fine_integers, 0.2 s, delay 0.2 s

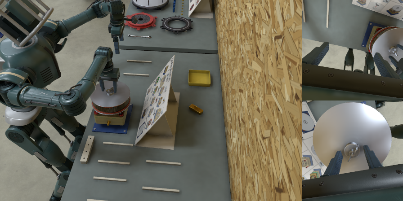R 406 -21 1025, 0 0 -100, -100 8 0, 52. L 431 185 1149, 0 0 -100, 0 -100 0, 110. Base. Camera 743 -1135 2019, -8 72 -68, 99 10 -1
40641,-2065,102531,21262,-23116,21,5246,43075,18494,114876,31411,12,-10,11000,0,0,0

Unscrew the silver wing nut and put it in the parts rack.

40633,-2064,102545,10431,-29617,5,5246,43082,18491,114885,31412,6,-16,11000,-22,0,0
